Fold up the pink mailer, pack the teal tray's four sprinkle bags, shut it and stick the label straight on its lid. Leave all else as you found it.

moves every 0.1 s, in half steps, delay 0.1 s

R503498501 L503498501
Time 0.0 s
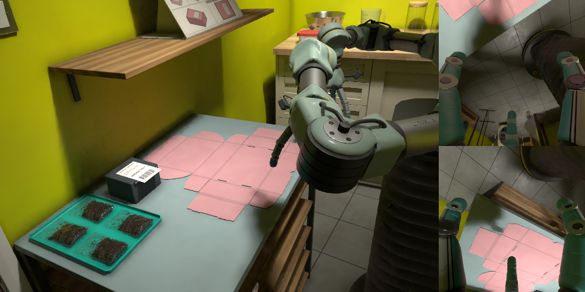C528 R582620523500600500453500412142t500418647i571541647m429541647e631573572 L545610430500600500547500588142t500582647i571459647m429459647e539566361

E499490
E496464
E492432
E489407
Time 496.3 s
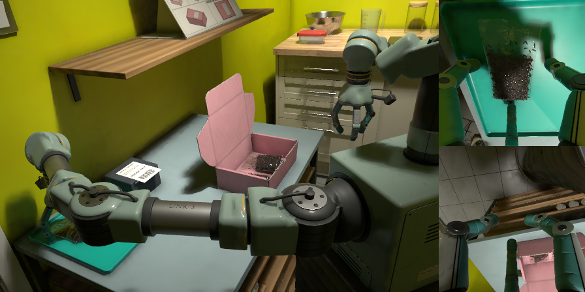C528 R587618477499600500405499469047t500468646i527516646m473516646e654580488 L393649427500600499499501600109t500563647i554469647m446468647e440597374

Lm499500500
L503496498
hold
Lm506504501
hold
Lm506504501
Lm506504501
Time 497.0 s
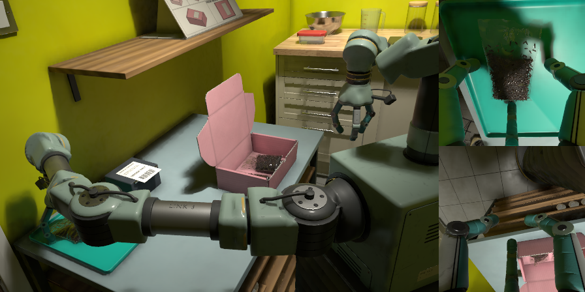C528 R587618477499600500405499469047t500468646i527516646m473516646e654580488 L393649427500600500499500600105t500563647i554469647m451472648e440597374

Lm506503500
Lm506503500
Lm506503500
Lm506503500
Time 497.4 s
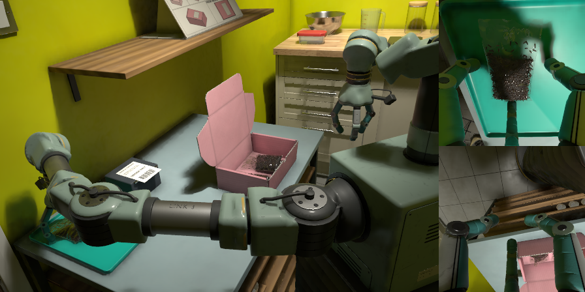C528 R587618477499600500405499469047t500468646i527516646m473516646e654580488 L393649427500600500499500600101t500563647i554469647m457475648e440597374

Lm506504500
Lm506504500
Lm506504500
Lm506503499
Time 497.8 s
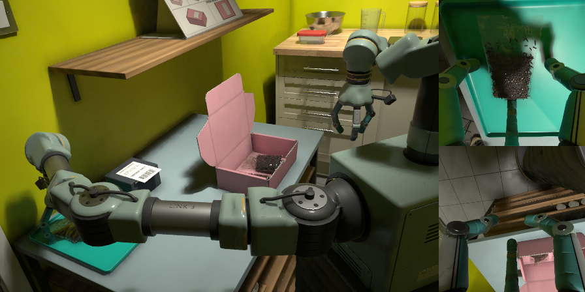C528 R587618477499600500405499469047t500468646i527516646m473516646e653580488 L393649427500600499499501600096t500564647i554469647m463479648e440597374

Lm506503499
Lm506503499
Lm503502499
hold
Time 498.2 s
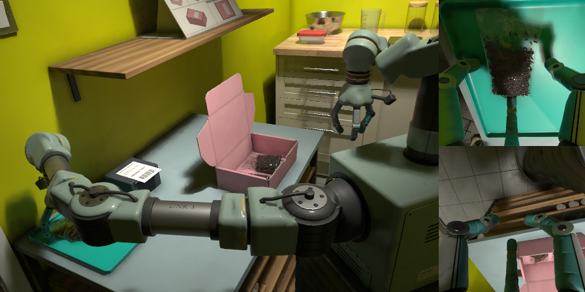C528 R587618477500600500405499469047t500468646i527516646m473516646e653580488 L393649427500600500499500600091t500564647i554469647m469482647e440597374

Lm499500500
hold
L500496500
L498498501
L497498502
L497498502
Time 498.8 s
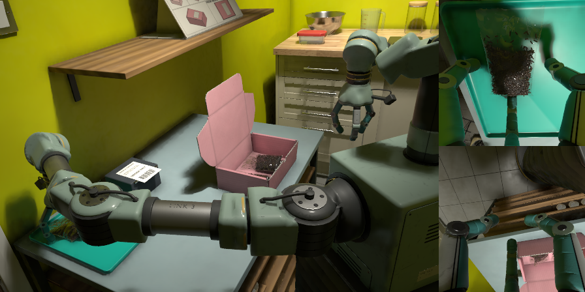C528 R587618477499600500405499469047t500468646i527516646m473516646e653580488 L393649427500600500499500600091t500564647i554469647m469482647e440597375

L498496501499500498500
L498494501498500497500m501500499
L498494501496500493500m502499499
L498494501495500492500
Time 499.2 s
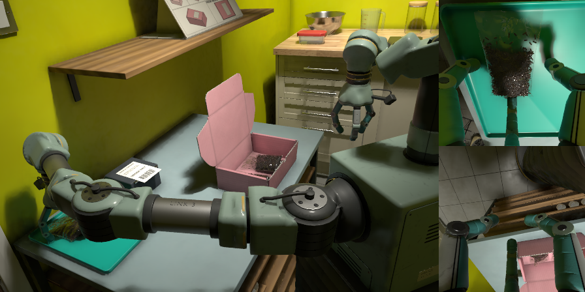C528 R587618477499600500405499469047t500468646i527516646m473516646e653580488 L392649428502600499499501600092t500564647i554469647m469482647e440596378

L499494503492500488500m502500500
L497494502493500486500
L497494502494500487500m501502500
L500494500495500492500m501503500
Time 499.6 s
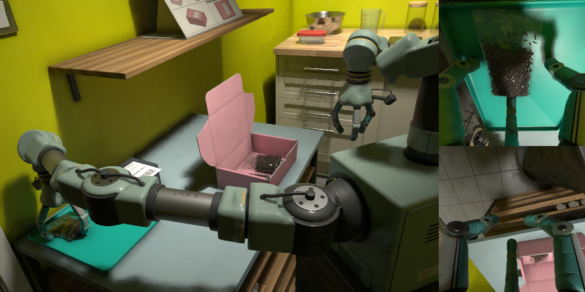C528 R587618477499600500405499469047t500468646i527516646m473516646e653580488 L391648428510599494499506600092t500564647i554469647m469481647e443594392

L504496499497500495500m502504500
Lm502504500e529502574
Le526504562
Lm503502499e522504552
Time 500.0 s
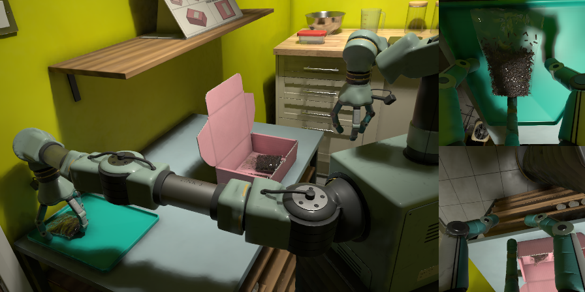C528 R587618477500600500405499469047t500468646i527516646m473516646e653580488 L391648429513599493499508600092t500564647i555469647m469483647e445594399

Lm503500499e521504551
Lm502498499e521504551
Lm501497499e521504551
Lm500498499
